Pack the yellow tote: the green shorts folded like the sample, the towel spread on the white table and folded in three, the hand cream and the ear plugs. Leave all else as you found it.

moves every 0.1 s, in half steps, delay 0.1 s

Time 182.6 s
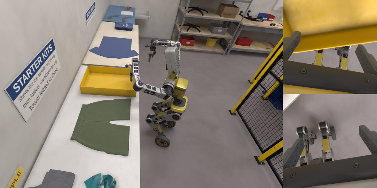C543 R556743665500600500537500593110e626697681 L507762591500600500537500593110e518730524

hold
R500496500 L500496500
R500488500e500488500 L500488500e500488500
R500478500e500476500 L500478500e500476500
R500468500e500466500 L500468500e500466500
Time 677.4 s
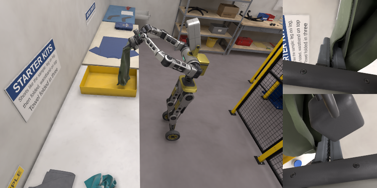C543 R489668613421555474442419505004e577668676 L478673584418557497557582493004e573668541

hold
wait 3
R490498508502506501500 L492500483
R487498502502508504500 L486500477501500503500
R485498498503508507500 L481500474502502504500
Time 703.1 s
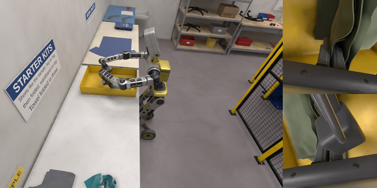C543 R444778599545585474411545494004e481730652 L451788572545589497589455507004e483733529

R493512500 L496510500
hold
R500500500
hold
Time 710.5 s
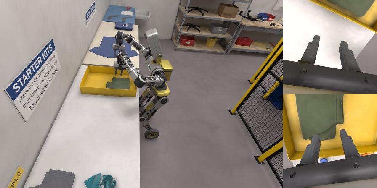C543 R463708596491597478404485478040e481689668 L473721543485599500596515523040e527691489

R498500499500498500500 B490500568
B490500572
R501500498 B490499576
B489499579
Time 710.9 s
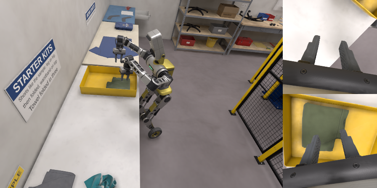C543 R469708574496597476411485457040e472689648 L490721524485599497590515542040e555691483

L500500500 B488499581
B488499583
B488499585
B488499586
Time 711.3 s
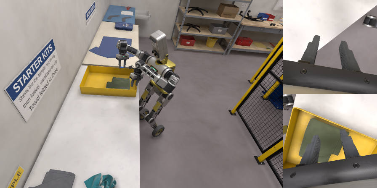C543 R482708551502597476424486437040e467689624 L515721508487599493577515563040e588691484

B488499586
B488499586
B488499585
B488499584
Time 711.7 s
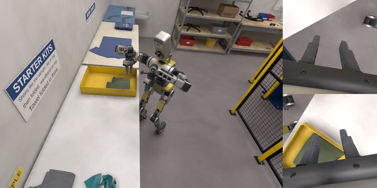C543 R501708532508597477442486420040e468689598 L544721499489599490558515580040e621691494

B489499582
B489499579
B489499576
B489500573
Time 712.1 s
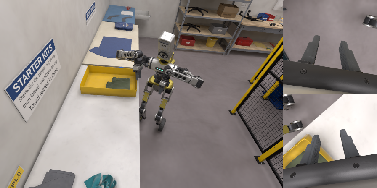C543 R523708518513597480463486408040e475689575 L572721496491599488537515592040e648691510

B490500570
B491499565
B492499560
L497500501 B493500555
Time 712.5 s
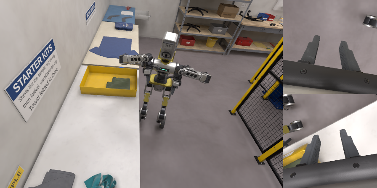C543 R543708511517597483483486403040e485689557 L596721500494599486518515597040e667691528

R499500502 B493500550
B494500544
B494500537
B495500531
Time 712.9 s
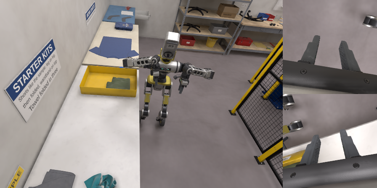C543 R558708509519597485497485401040e493689547 L612721505496599486504515599040e678691542

L498500499 B496500525
B498500518
R498500499 B499500511
hold
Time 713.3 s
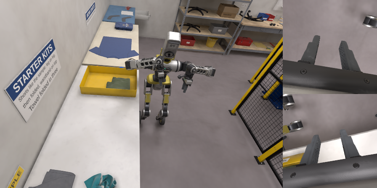C543 R566708509520597486504485401040e497689543 L620721508497599485497515599040e681691548

R497500501 B503500501
B508500500
R499502497500502500500 B513500500
B519500500
